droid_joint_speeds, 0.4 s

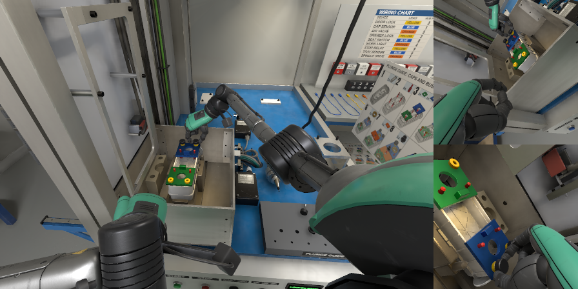R joints 60 30 -21 36 69 -75 -87, 642 -360 980, 22 -8 -97, 41 91 2, 8, tips 17 31 124, 15 63 125, 7 45 63, -10 42 56, -22 42 51. L joints 81 15 -91 130 34 -103 69, 319 -62 1073, 26 25 -93, -83 55 -9, 0, tips 33 -78 95, 29 -110 121, 5 -40 64, -10 -37 59, -22 -38 54. Torso joints 364. Base. Head -36 36. Camera 83 -51 1437, 65 -47 -60, -58 -81 2

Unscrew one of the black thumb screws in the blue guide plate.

[0.06, -0.03, 0.00, -0.11, 0.01, -0.02, -0.12, 1.00, 0.000, 0.000, 0.000, 0.000, 0.000, 0.000, 0.000, 0.000, 0.000, 0.000, 0.000, 0.000, 0.000, 0.000, 0.000, 0.00, 0.00, 0.00, 0.00, 0.00, 0.00, 0.00, 1.00, 0.000, 0.000, 0.000, 0.000, 0.000, 0.000, 0.000, 0.000, 0.000, 0.000, 0.000, 0.000, 0.000, 0.000, 0.000, 0.000, 0.000, 0.000, 0.000, 0.00, 0.00]
